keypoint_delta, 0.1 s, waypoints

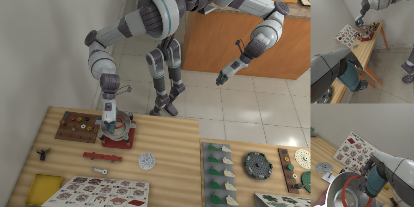R -197 926 373, -3 95 -30, -8 -30 -95, 0, tips 25 46 133, 28 68 135, 9 55 80. L 436 887 675, -3 100 1, 79 2 61, 23, tips 21 -28 153, 22 -88 154, 9 -54 93. Base. Camera 1113, 3 87 50, 100 -3 0

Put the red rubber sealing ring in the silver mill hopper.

R495520495508503515507502506t500503498i501496498m500500501 L499500499504501503497501497t500499500i500500500m500500499 B500500500
